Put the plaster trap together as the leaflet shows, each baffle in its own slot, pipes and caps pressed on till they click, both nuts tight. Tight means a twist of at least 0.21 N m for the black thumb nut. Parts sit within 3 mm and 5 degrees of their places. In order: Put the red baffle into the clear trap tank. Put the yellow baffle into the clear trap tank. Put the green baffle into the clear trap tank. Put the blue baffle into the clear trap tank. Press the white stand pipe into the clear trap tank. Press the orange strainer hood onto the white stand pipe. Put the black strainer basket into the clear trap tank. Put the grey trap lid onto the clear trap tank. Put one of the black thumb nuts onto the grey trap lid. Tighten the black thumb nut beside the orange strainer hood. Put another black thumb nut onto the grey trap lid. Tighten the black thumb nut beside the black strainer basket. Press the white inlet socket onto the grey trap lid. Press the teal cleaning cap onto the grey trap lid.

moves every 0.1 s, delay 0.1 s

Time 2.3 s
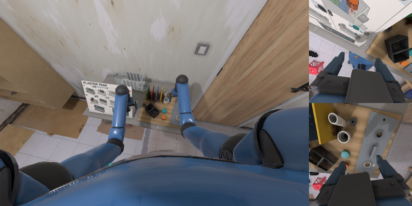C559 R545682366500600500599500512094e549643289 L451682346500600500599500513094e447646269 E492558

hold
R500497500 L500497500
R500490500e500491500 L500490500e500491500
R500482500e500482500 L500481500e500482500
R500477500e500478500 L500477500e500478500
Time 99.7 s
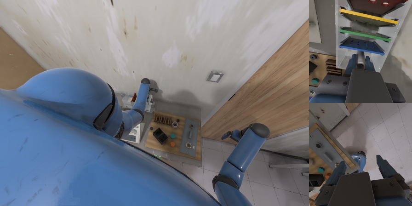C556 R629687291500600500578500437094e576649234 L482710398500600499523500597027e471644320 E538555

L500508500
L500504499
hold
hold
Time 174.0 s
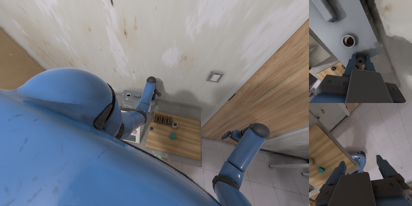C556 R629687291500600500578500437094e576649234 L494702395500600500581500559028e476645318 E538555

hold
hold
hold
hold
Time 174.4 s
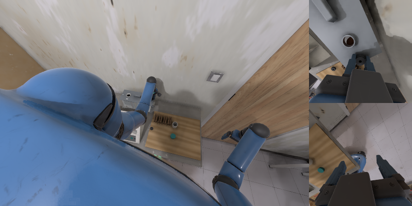C556 R629687291500600500578500437094e576649234 L494702395500600500581500559028e476645318 E538555

hold
L499499500500500500505
hold
hold
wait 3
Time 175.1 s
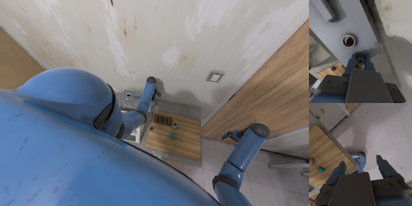C556 R628687291500600500578500437094e576649234 L494702395500600500581500559028e476645318 E538555

hold
hold
hold
hold
hold
L500500499
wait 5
L499499499500503500500
L499499499500509500500
L500499499500513500500
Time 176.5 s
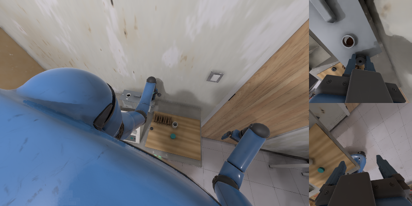C556 R629687291500600500578500437094e576649234 L494702395500600500583500556028e476645317 E538555

L500500500500515500500
L500500500500515500500
L500500500500515500500
L500500499500515500500
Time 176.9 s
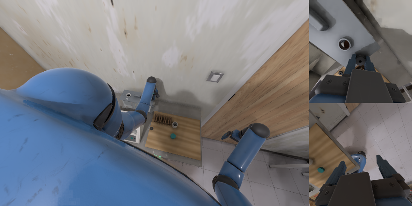C556 R629687291500600500578500437094e576649234 L494702395500600500594500533028e476645318 E538555

L500500499500515500500
L500500499500515500500
L499500499500515500500
L499500499500515500500
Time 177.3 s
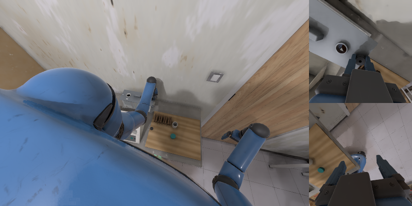C556 R629687291500600500578500437094e576649234 L494702395500600500599500513028e476645317 E538555

L500500499500515500500
L500500499499515500500
L500500499499515500500
L499500499500515500500
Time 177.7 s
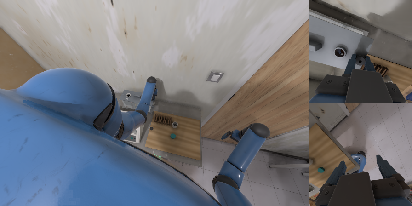C556 R629687291500600500578500437094e576649234 L494702395500600499599500490028e476645318 E538555

L499500499500515500500
L500500499500514500500
L500499499500514500500
L500499499500512500500
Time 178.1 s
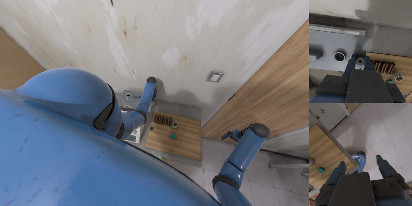C556 R629687291500600500578500437094e576649234 L494702395500600500595500467028e476645317 E538555

L499499499500506500500
hold
hold
L500499499500507500500
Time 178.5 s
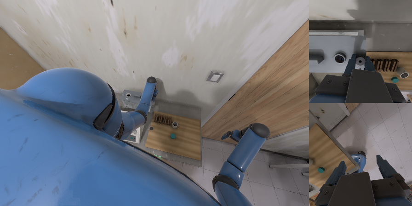C556 R629687291500600500578500437094e576649234 L494702395500600500591500460028e476645317 E538555

L500500499499521500500
L499500499499531500500
L499500499500534500500
L499500499500535500500
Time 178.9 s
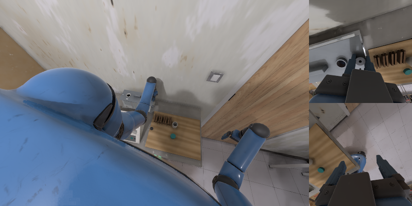C556 R629687291500600500578500437094e576649234 L495702396499600500572500431028e476645318 E538555

L499500499500535500500
L499499499500535500500
L499499499500535500500
L499499499500535500500
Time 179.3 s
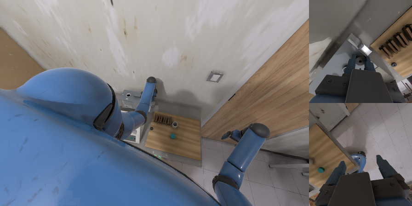C556 R629687291500600500578500437094e576649234 L495702395500600500526500403028e476645317 E538555

L499499499500535500500
L499499499500535500500
L499499499499535500500
L499499499499535500500
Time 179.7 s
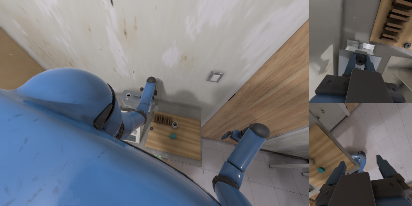C556 R629687291500600500578500437094e576649234 L495702395500600500472500404028e476645317 E538555

L499499499500535500500
L499499499500535500500
L499499499500535500500
L499499499500535500500
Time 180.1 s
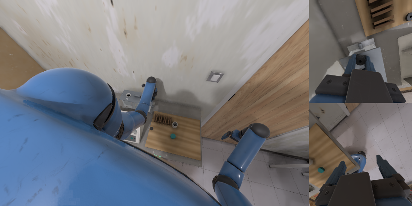C556 R629687291500600500578500437094e576649234 L495702395500600500426500432028e476645317 E538555

L499499499500535500500
L499499499500528500500
L499499499500514500500
hold
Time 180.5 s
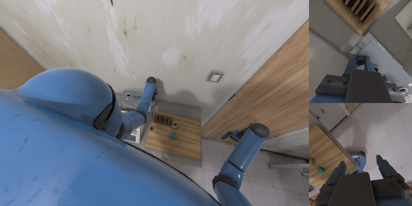C556 R629687291500600500578500437094e576649234 L495702395500600500404500471028e476645317 E538555

hold
L500499499500500500516
hold
hold
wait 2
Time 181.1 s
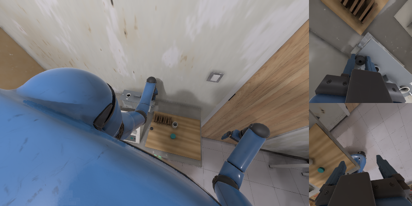C556 R629687291500600500578500437094e576649234 L495702395500600500404500473039e476645317 E538555

hold
hold
hold
hold
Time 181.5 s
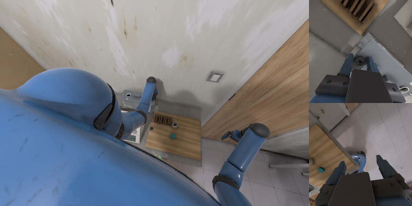C556 R629687291500600500578500437094e576649234 L495702395500600500404500473044e476645317 E538555

hold
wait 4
L499500500500494500500
L499500500500482500500
L500500500500473500500
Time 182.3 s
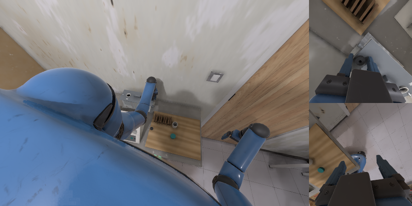C556 R629687291500600500578500437094e576649234 L495702395500600500405500469044e476645317 E538555

L500500500500470500500
L500499501500470500500
L500499501500470500500
L500500500500470500500
